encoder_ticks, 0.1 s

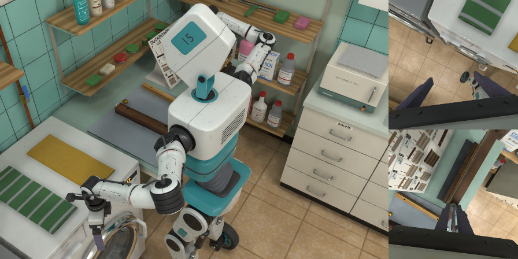R joints 137 84 -124 94 -85 102 76, 382 -520 1043, -1 0 -100, -91 -40 0, 21. L joints 55 136 -78 130 101 -64 35, 150 517 947, 0 0 -100, 64 -77 -1, 128. Torso joints 386. Base. Camera -519 990 2254, 38 -60 -71, -82 -57 5
3605,3006,633,3121,1085,3211,2907,21,2672,3591,1159,3530,3192,1318,2445,128,386,0,0,2048

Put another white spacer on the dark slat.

3605,3013,634,3128,1080,3206,2908,36,2672,3592,1159,3530,3192,1318,2445,128,386,0,0,2048
